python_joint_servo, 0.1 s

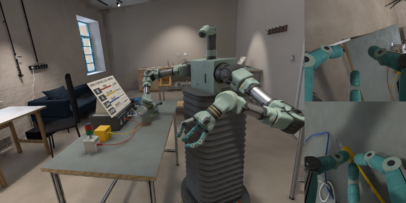R joints 87 42 -129 104 133 -124 58, 320 -390 34, -49 -59 -64, 41 49 -77, 9, tips 0 -19 147, 9 2 142, -8 1 142. L joints -11 62 22 129 79 -75 -142, 465 422 188, 78 -14 -62, 61 -10 79, 46, tips 0 31 147, 26 -15 146, -27 -15 146. Torso joints 422. Base. Camera 766 1011 546, -28 -92 -27, -95 31 -9
right.servo_j([1.526, 0.726, -2.243, 1.824, 2.328, -2.170, 1.016])
right.gripper.move(0.009)
right.move_thumb(0.000, -0.019, 0.147)
right.move_index(0.009, 0.002, 0.142)
right.move_middle(-0.008, 0.001, 0.142)
left.servo_j([-0.197, 1.075, 0.391, 2.246, 1.384, -1.313, -2.478])
left.gripper.move(0.046)
left.move_thumb(0.000, 0.031, 0.147)
left.move_index(0.026, -0.015, 0.146)
left.move_middle(-0.027, -0.015, 0.146)
torso.move(0.422)
base.move(0.000, 0.000, 0.000)

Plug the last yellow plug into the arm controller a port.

right.servo_j([1.573, 0.652, -2.252, 1.867, 2.332, -2.219, 1.001])
right.gripper.move(0.000)
right.move_index(-0.003, 0.001, 0.136)
right.move_middle(0.004, 0.001, 0.136)
left.servo_j([-0.196, 1.075, 0.391, 2.245, 1.384, -1.313, -2.479])
